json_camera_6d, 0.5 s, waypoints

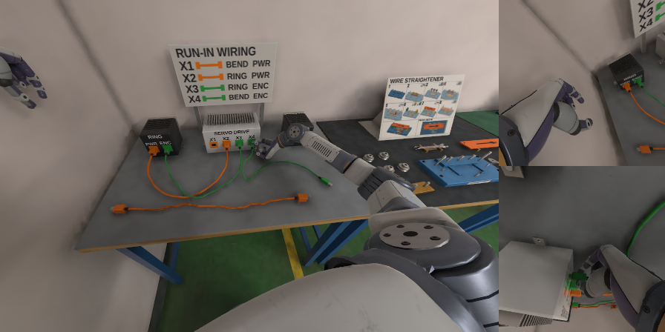R 21 -96 784, -91 -24 35, 1 81 58, 4, tips 10 33 124, 16 58 126, 7 46 63, -11 43 56, -22 42 51. L -528 -169 409, 0 70 72, 30 68 -66, 23, tips 15 -21 125, 15 -73 126, 6 -44 74, -10 -40 66, -21 -39 59. Base. Head -26 46. Camera 541, 0 -70 -72
{"right": {"position": [0.021, -0.096, 0.784], "rotation": [0.418, -0.533, 0.736, 0.010, 0.812, 0.583], "gripper": 0.004, "thumb": [0.010, 0.033, 0.124], "index": [0.016, 0.058, 0.126], "middle": [0.007, 0.046, 0.063], "ring": [-0.011, 0.043, 0.056], "little": [-0.022, 0.042, 0.051]}, "left": {"position": [-0.528, -0.169, 0.409], "rotation": [0.953, -0.216, 0.214, 0.304, 0.683, -0.664], "gripper": 0.023, "thumb": [0.015, -0.021, 0.125], "index": [0.015, -0.073, 0.126], "middle": [0.006, -0.044, 0.074], "ring": [-0.010, -0.040, 0.066], "little": [-0.021, -0.039, 0.059]}, "base": [0.000, 0.000, 0.000], "head": [-0.450, 0.799]}

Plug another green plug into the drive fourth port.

{"right": {"position": [0.019, -0.105, 0.792], "rotation": [0.424, -0.534, 0.732, 0.009, 0.810, 0.586], "gripper": 0.000, "thumb": [0.021, 0.070, 0.105], "index": [0.024, 0.020, 0.104], "middle": [0.007, 0.046, 0.063], "ring": [-0.011, 0.044, 0.055], "little": [-0.022, 0.042, 0.051]}, "left": {"position": [-0.528, -0.170, 0.411], "rotation": [0.955, -0.208, 0.213, 0.297, 0.681, -0.669], "gripper": 0.023, "thumb": [0.015, -0.021, 0.125], "index": [0.015, -0.073, 0.126], "middle": [0.006, -0.044, 0.073], "ring": [-0.010, -0.040, 0.066], "little": [-0.021, -0.039, 0.059]}, "base": [0.000, 0.000, 0.000], "head": [-0.440, 0.797]}
